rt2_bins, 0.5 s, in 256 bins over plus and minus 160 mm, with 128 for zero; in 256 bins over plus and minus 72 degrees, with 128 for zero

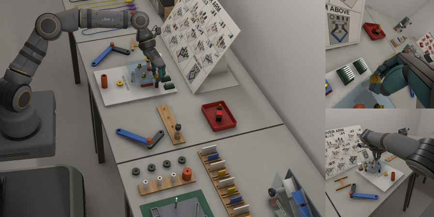R 575 61 64, 0 0 -100, 42 -91 1, 18, tips 12 20 104, 17 51 106, 3 50 106. Camera 353 -1159 1134, 14 69 -71, 99 -16 4

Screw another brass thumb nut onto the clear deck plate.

0 128 128 128 128 128 128 177 125 111 132 129 143 133 128 135 130
